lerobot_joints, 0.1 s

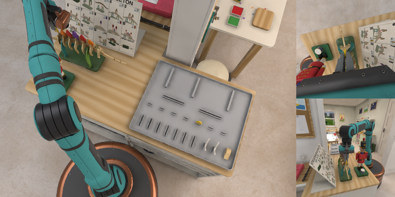R joints -42 14 83 0 83 131, 612 497 220, 0 0 -100, 100 1 0, 5. Base. Camera 136 -189 1146, 32 13 -94, 39 -92 1
{"j1.pos": -42.1, "j2.pos": 14.0, "j3.pos": 82.6, "j4.pos": -0.3, "j5.pos": 83.0, "j6.pos": 131.5, "grip.pos": 4, "forward.pos": 0.0, "left.pos": 0.0, "turn_left.pos": 0.0}

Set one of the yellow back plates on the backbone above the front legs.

{"j1.pos": -42.1, "j2.pos": 14.0, "j3.pos": 83.3, "j4.pos": -0.3, "j5.pos": 82.3, "j6.pos": 131.5, "grip.pos": 0, "forward.pos": 0.0, "left.pos": 0.0, "turn_left.pos": 0.0}
